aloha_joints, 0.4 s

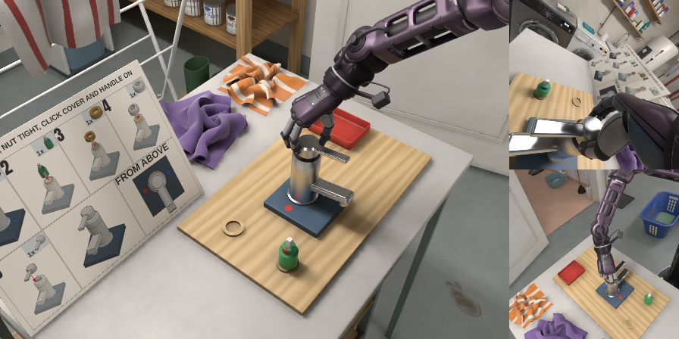R joints -26 121 -24 85 8 33 91, 426 -481 1026, 0 0 -100, 91 42 0, 37, tips 13 15 104, 20 64 105, 5 65 105, -8 34 54, -17 33 49. Torso joints 730. Base. Camera 427 248 1683, 9 -70 -71, -99 -15 1
[-0.452, 2.113, -0.414, 1.480, 0.143, 0.581, 1.585, 0.45, 0.013, 0.015, 0.104, 0.020, 0.064, 0.105, 0.005, 0.065, 0.105, -0.008, 0.034, 0.054, -0.017, 0.033, 0.049, 0.730, 0.000, 0.000, 0.000]

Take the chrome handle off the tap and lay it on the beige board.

[-0.387, 2.168, -0.465, 1.498, 0.159, 0.607, 1.623, 0.26, 0.016, 0.049, 0.092, 0.018, 0.046, 0.100, 0.004, 0.047, 0.099, -0.008, 0.034, 0.051, -0.017, 0.033, 0.045, 0.730, 0.000, 0.000, 0.000]
